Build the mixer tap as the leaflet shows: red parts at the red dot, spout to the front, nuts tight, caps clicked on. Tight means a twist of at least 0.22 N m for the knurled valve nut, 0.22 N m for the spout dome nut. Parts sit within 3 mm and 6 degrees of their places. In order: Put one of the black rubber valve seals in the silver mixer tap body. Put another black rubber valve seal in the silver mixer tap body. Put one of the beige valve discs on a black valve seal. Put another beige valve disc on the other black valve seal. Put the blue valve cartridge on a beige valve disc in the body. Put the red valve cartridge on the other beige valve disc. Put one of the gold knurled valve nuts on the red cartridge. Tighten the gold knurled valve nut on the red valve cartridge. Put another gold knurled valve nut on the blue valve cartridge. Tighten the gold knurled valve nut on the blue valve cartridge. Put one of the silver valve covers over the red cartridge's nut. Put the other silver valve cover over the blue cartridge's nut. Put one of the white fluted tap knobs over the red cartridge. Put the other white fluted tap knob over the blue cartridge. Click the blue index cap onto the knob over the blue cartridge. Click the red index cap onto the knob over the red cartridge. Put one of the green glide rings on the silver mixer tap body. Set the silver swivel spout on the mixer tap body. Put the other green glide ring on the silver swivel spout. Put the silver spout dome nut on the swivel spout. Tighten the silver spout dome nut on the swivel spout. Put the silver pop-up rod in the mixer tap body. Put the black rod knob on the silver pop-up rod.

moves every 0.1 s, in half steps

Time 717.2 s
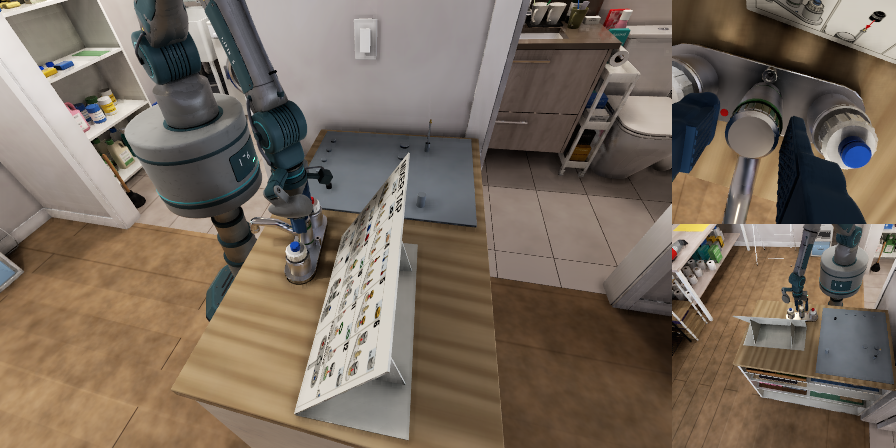C544 R466633381499600500482500402047e432489420

R507494503500462498500
R508496501500462498500
R506496502500462500500
R506498502500462500500
R506498505500462500500
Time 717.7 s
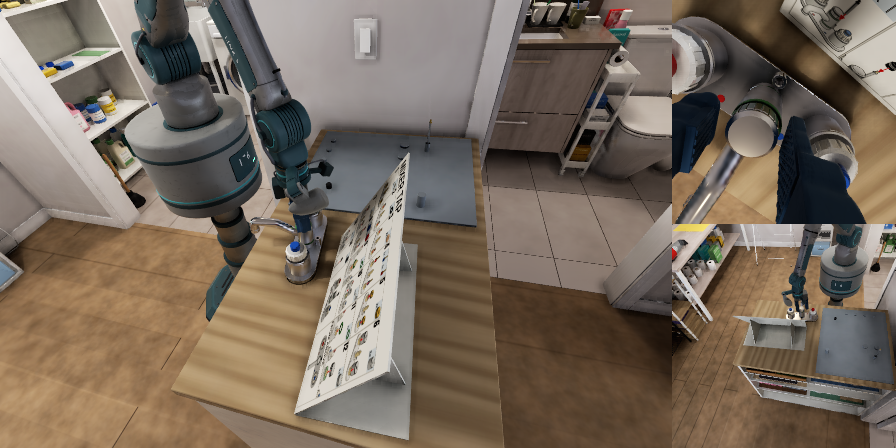C544 R469633381500600500521500402047e433489420

R505496505500464500500
R505496505500464500500
R507496504498462499500
R507498505498462499500
R505498507500462500500
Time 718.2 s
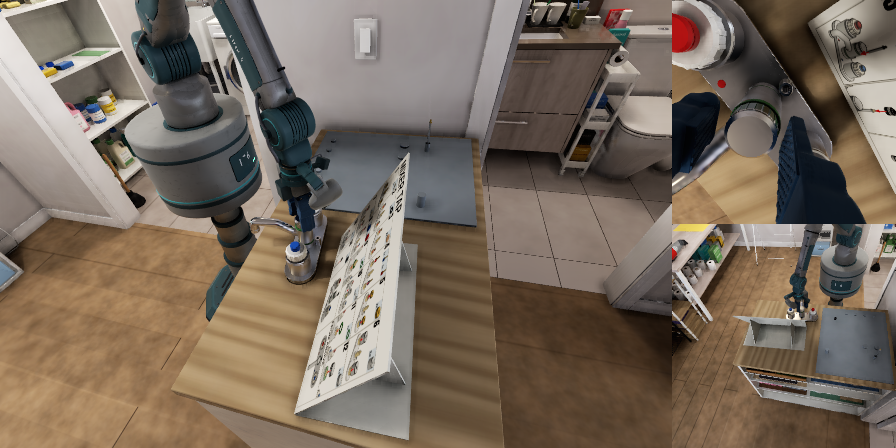C544 R471633382500600499553499415047e434489421

R505498507500462500500
R504496508500462500500
R502496507501464498500
R502496507501464499500
R504498507500462500500
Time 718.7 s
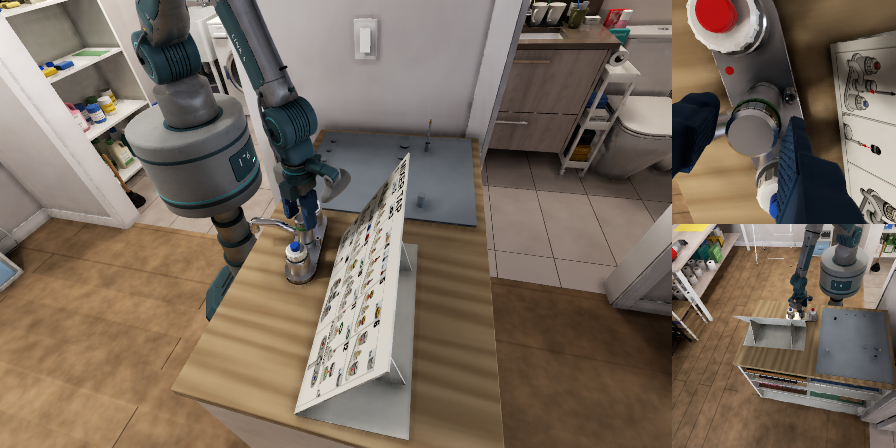C544 R472633383500600500576500435047e434489421

R505498509500462500500
R504498509500462500500
R501496509500462500500
R500496509500464500500
R500498509500464500500
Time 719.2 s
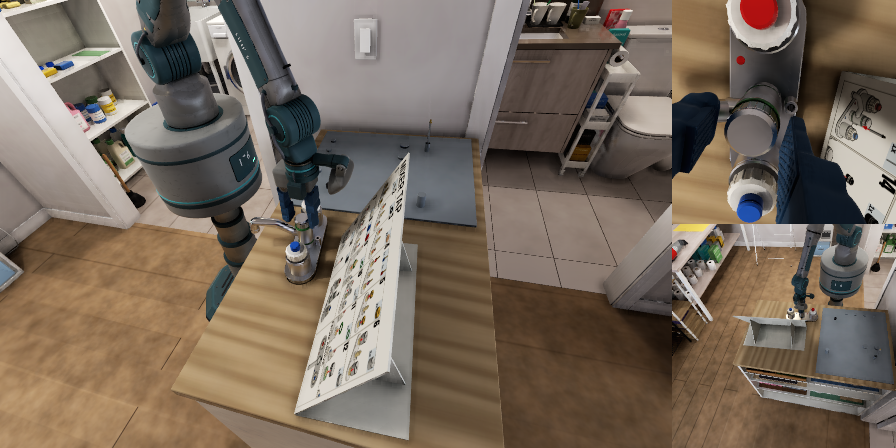C544 R473633384500600500594500466047e435489422

R502498510500462500500
R501498510500462500500
R500498510500462500500
R497498510500462500500
R499496510500462498500
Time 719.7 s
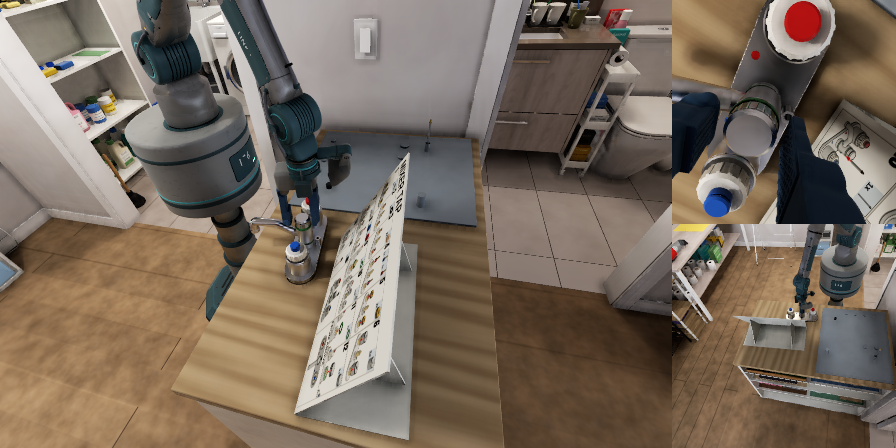C544 R473633387500600500600500504047e436489423

R498496510500464498500
R497496510500464500500
R497498510500462500500
R496498509500462500500
R495496509500462500500
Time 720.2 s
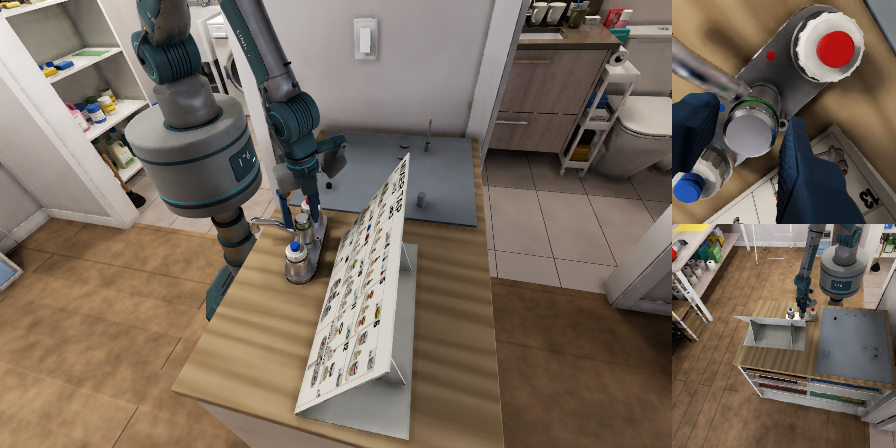C544 R473633389501600500594499534047e435488424

R497496509500462500500
R496496509500464500500
R495498509500464500500
R495498508500462500500
R494498508500462500500
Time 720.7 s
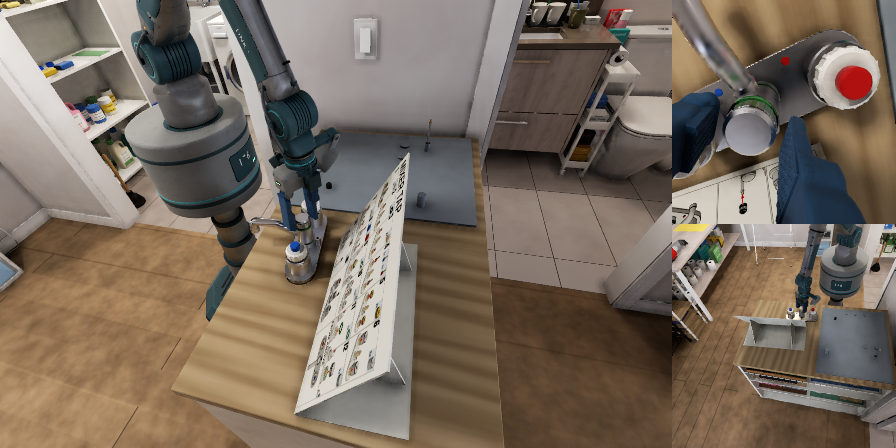C544 R472633390501600500574499567047e435487425

R494496508500462500500
R492498509500462500500
R491498508500462500500
R491498507500464500500
R492496506500464500500
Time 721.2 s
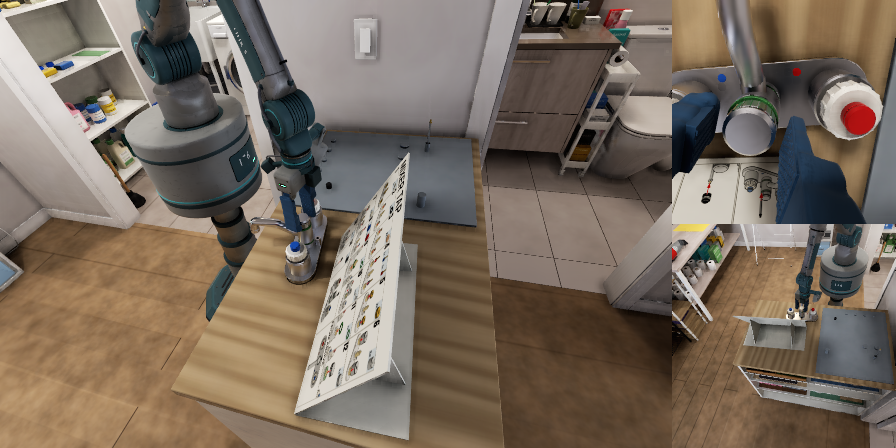C544 R470633392501600501547499588047e435486425

R491498505500462500500
R491498504500462500500
R491498504500462500500
R491496505498462501500
R491496504498464500500
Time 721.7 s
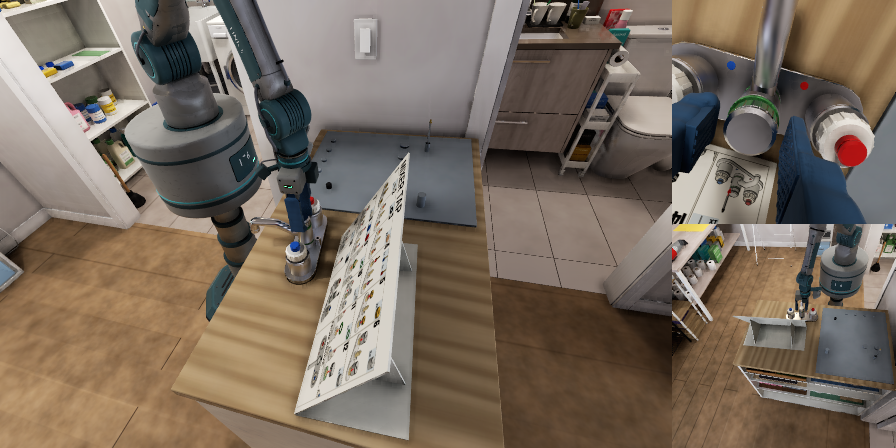C544 R468633392500600500514500599047e434486425

R490498504500464500500
R490498501500462500500
R492498500500462500500
R492496502500462500500
R492496501500462500500
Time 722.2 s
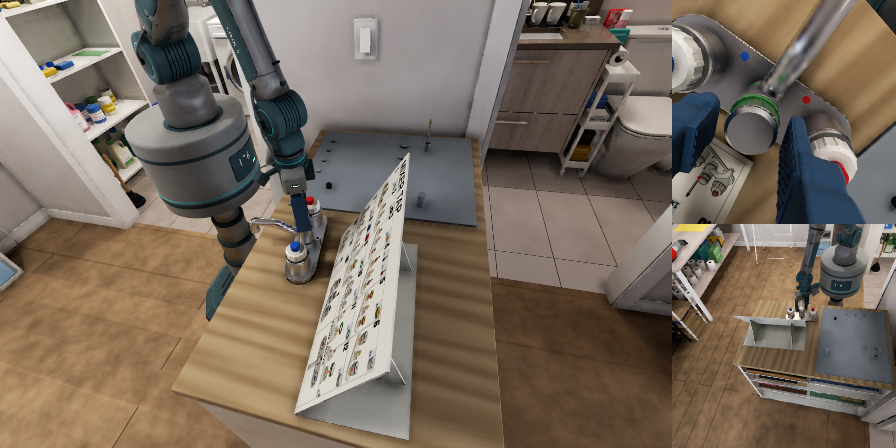C544 R466633392500600501479499598047e433485425

R490498500500462500500
R490498499500464500500
R492498499500464500500
R494496500500462500500
R492498498500462500500
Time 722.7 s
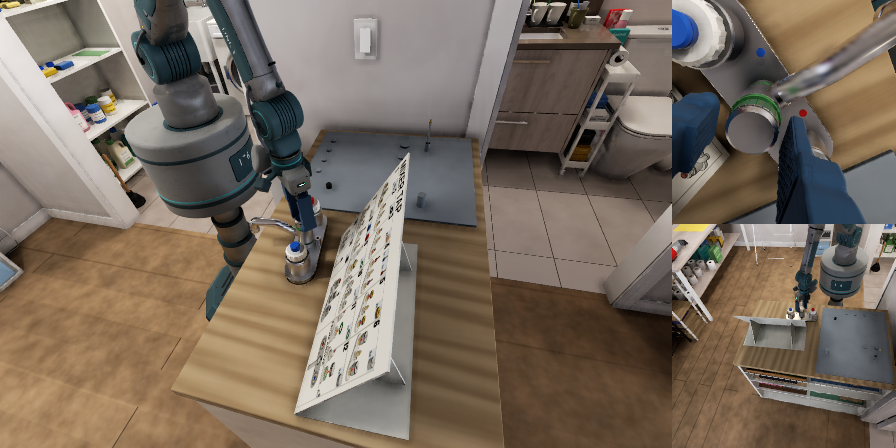C544 R464633391500600501447499585047e432485424

R492498498498462499500
R491498499498464499500
R491496498500464500500
R493496496500462500500
R496498496500462500500
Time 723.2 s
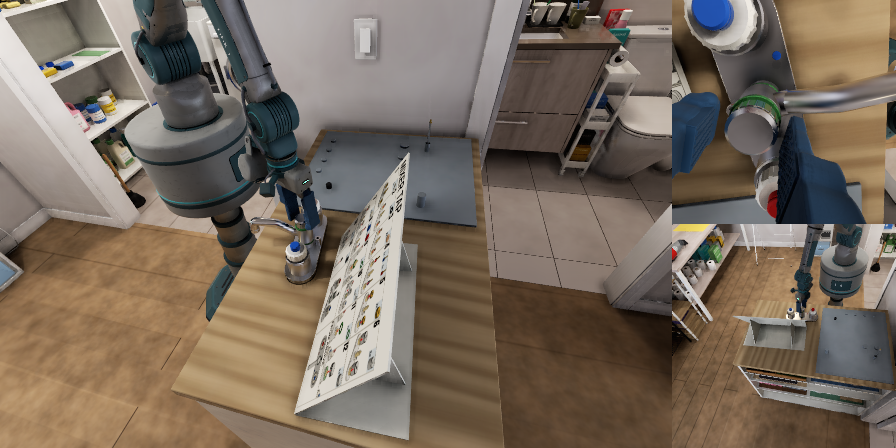C544 R463633390500600501421500562047e431485424

R495498497500462500500
R495498496498462501500
R495496496498462501500
R495498496500464500500
R496498495500464500500
